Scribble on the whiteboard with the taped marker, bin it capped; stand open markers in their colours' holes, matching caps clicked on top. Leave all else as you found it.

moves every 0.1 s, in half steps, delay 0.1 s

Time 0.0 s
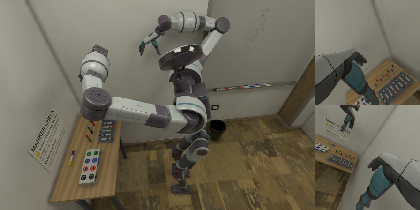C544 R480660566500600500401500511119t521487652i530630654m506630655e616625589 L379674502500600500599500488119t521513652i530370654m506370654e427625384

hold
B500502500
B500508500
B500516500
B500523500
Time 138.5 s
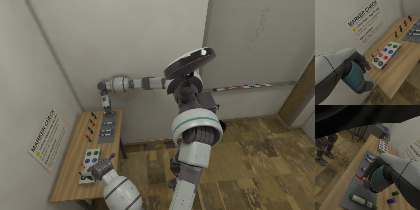C544 R370791540507600499504499400009t521546653i534575654m509576655e471729560 L397754361500600500596500471040t521472653i534412654m509412654e502733277

R491444416492516475500t501509497
R490470397490518474500t501508498
R487484391488518475500
R489496390488520475500m500496499e473522459
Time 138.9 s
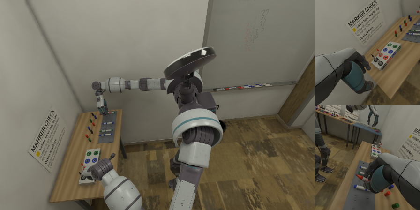C544 R369779521524597491490493401010t521546653i534576655m509576655e465728556 L397754361500600500596500471040t521472653i534412654m509412654e502733277

R489498390486522475500e478522461
R492496391484522476500
R493498393482524477500m500496498
R492500396480526478500
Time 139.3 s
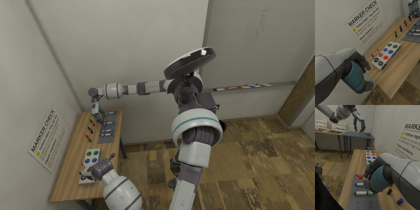C544 R368778496540589477473487405010t521546653i534576655m509576655e460733547 L397754361500600500596500471040t521472653i534412654m509412654e502733277

R492500398480526478500
R494500402480526478500
R494500408479526478500
R495502412479526480500e518540474
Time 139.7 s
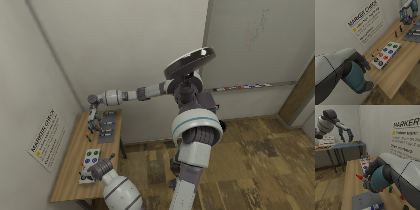C544 R367777473548576457453481414010t521546653i534576655m509576655e460741538 L397754361500600500596500471040t521472653i534412654m509412654e502733277

R496502413479528480500e523540476
R497502415479528480500e528544474
R498500417477528481500e530546471
R497504420478528483500
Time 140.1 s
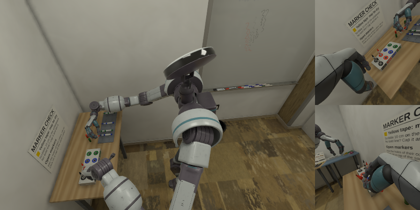C544 R366776454549561437434479428010t521546653i534576655m509576655e463750532 L397754361500600500596500471040t521472653i534412654m509412654e502733277

R497504422478528483500
R498502423478530483500
R501504425478530483500
R501504426478528483500
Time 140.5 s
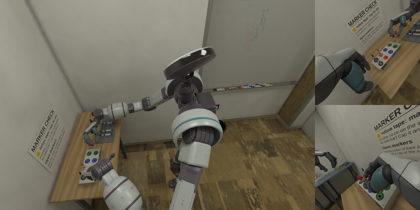C544 R365775436541543420418479447010t521546653i534576655m509576655e470759525 L397754361500600500596500471040t521472653i534412654m509412654e502733277

R500502429478528483500
R500504429478530483500e544542465
R502506428478530483500
R503510430478530483500
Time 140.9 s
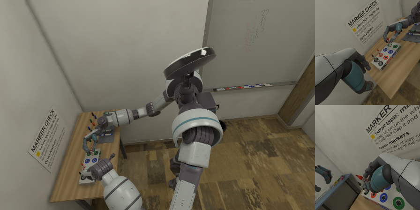C544 R364775420528524407407485467010t521546653i533576655m509576655e479769517 L397754361500600500596500471040t521472653i534412654m509412654e502733277

R503514432480530482500
R503528441480530482500
R503538454481528484500
R504540473485522489500
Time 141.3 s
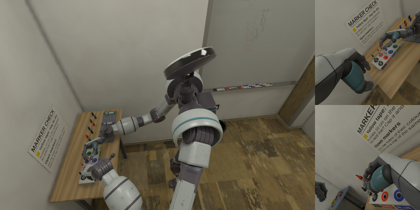C544 R364778406511507401401495489010t521546653i533576655m509576655e488777506 L397754361500600500596500471040t521472653i534412654m509412654e502733277

R503532490491516493500
R502518499494510496500
R501508502
hold
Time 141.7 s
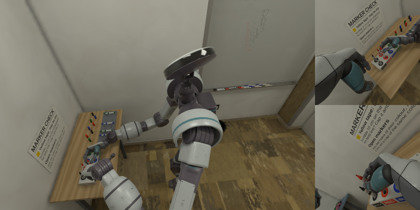C544 R364783404501499400400500499010t521546653i533576655m509576655e496782499 L397754361500600500596500471040t521472653i534412654m509412654e502733277

hold
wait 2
R502500499
hold
hold
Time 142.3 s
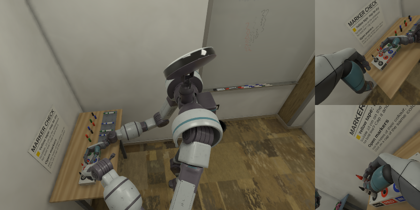C544 R364783404501500400400500499010t521546653i533576655m509576655e496782498 L397754361500600500596500471040t521472653i534412654m509412654e502733277

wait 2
R500502500499500498500
R500506500
R500508500
R500510500
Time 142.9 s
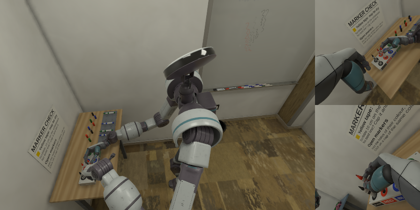C544 R364784404501499400400501499010t521546653i533576655m509576655e496782498 L397754361500600500596500471040t521472653i534412654m509412654e502733277

R500510500
R500512500
R500514500
R501518502
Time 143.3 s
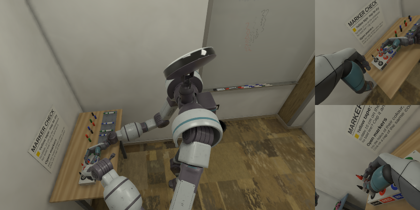C544 R364786404501499400400501499010t521546653i533576655m509576655e497782497 L397754361500600500596500471040t521472653i534412654m509412654e502733277

R501522502502500499500
R500524500509500501500
R499522498515500500500
R498518501514500499500
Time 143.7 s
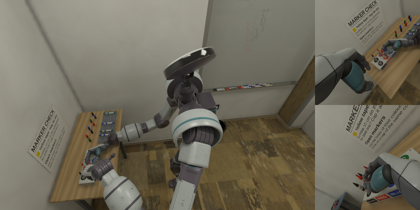C544 R364791403501503400400501499009t521546653i533576655m509576655e497783496 L397754361500600500596500471040t521472653i534412654m509412654e502733277

R499514503511500500500e490492523
R501508502e494496513
hold
hold
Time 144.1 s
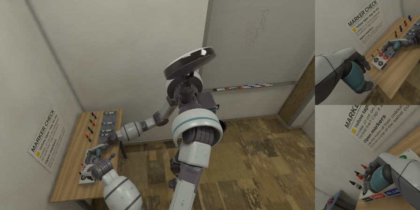C544 R364794404501509400400501499009t521546653i533576655m509575654e495781500 L397754361500600500596500471040t521472653i534412654m509412654e502733277

hold
Rt501504499i500498500m500499500
Rt501500500i500499500m500499500
Rt500499500i500501500m500501500
hold
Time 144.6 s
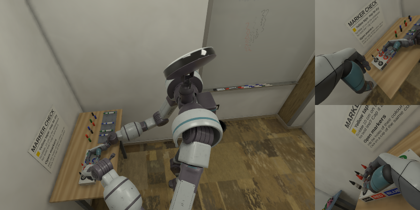C544 R364794404501510400400501499010t521546653i534576655m509576655e495781500 L397754361500600500596500471040t521472653i534412654m509412654e502733277

Rt500499500i500502500m500502500
Rt500499500
Rt500495500i500505500m500505500
Rt500489500i500508500m500508500
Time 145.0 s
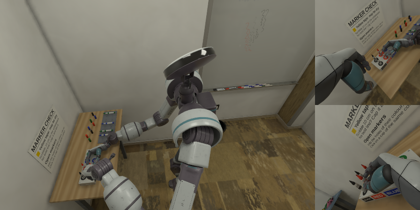C544 R364794404501510400400501499013t521544653i534578655m509577655e495781500 L397754361500600500596500471040t521472653i534412654m509412654e502733277

Ri500506500m500506500
Ri500502500
Rm500499500
hold
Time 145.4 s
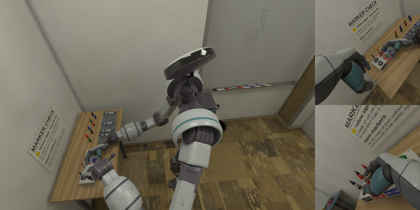C544 R364794404501510400400501499030t521534653i534584655m509584655e495781500 L397754361500600500596500471040t521472653i534412654m509412654e502733277

hold
R501500502
R500490511
R499472524
R499458546506496493500
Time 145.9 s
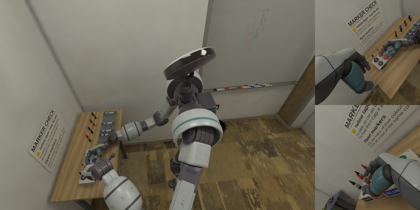C544 R364793405501510400400501499030t521533653i534584655m509583655e495781501 L397754361500600500596500471040t521472653i534412654m509412654e502733277

R499456569514492482500
R497462587520492475500
R497474591524494473500
R500482588526500473500
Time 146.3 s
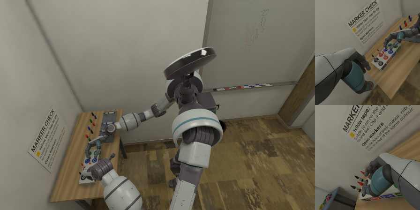C544 R364785418506518402401512496030t521533653i534584655m509583655e489772523 L397754361500600500596500471040t521472653i534412654m509412654e502733277

R502484581528504474500
R501488575529508476500
R502488570528512478500
R502490566528516478500
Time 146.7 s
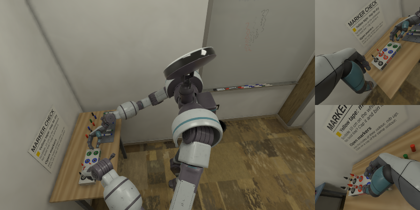C544 R364783436508536407405531504030t521533653i534584655m509583655e485757543 L397754361500600500596500471040t521472653i534412654m509412654e502733277

R501490562529518480500
R501490558529518480500
R501492553528520483500
R502490549528520485500e484470519
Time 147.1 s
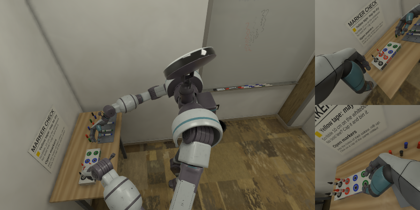C544 R364781450503554416413543524030t521533653i534584655m509583655e484749552 L397754361500600500596500471040t521472653i534412654m509412654e502733277

R503492546528522485500e480472514
R502492544528522485500
R503494540528522485500
R500492539528522485500
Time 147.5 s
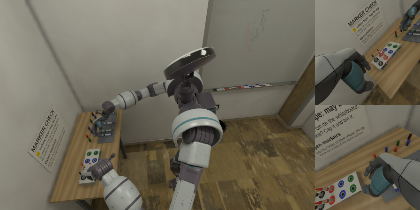C544 R365780462496570428424544547030t521533653i534584655m509583655e481743556 L397754361500600500596500471040t521472653i534412654m509412654e502733277

R501494536528522485500
R502496533528524485500
R502498532527524487500
R501496530527524487500
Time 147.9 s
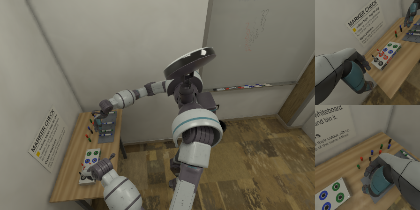C544 R365780471493583445439540569030t521533653i534584655m509583655e475741554 L397754361500600500596500471040t521472653i534412654m509412654e502733277

R501500530529524486500
R500502528529524486500
R499506526529524486500
R501510525527524487500e460490468
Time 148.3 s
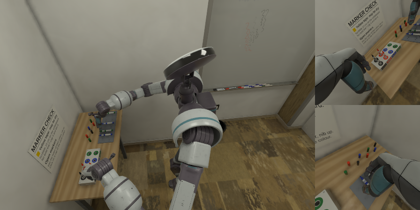C544 R365780480491593465457528586030t521533653i534584655m509583655e468739550 L397754361500600500596500471040t521472653i534412654m509412654e502733277

R500512522527524487500
R500520515529524486500
R499530503528524485500e453494452
R499530492523520489500e443464469
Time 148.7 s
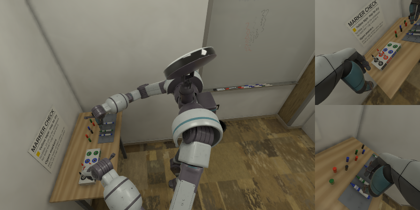C544 R365782486494599486476513596030t521533653i534584655m509583655e461738542 L397754361500600500596500471040t521472653i534412654m509412654e502733277

R497520493518514491500e444440488
R500512500510508494500e461450498
Re483476500
hold
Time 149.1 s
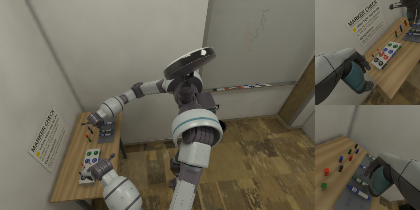C544 R364787486499600500488500599030t521533653i534584655m509583655e450729539 L397754361500600500596500471040t521472653i534412654m509412654e502733277

hold
hold
R497530488500502500500t500502500i500499500m500499500
R496558478500504500500t501506499i500497499m500497499
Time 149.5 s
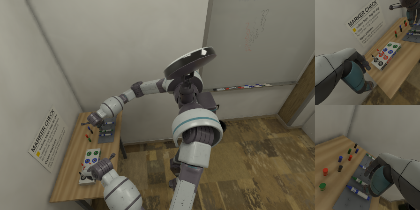C544 R365787486500600500488500599030t521533653i534584655m509583655e450728539 L397754361500600500596500471040t521472653i534412654m509412654e502733277

R497574475500504500500t500502500i500499500m500499500
R496568480500504500500i500499500m500499500e497524469
R500562489t500498500e499518477
R500550496i500499500e503516486
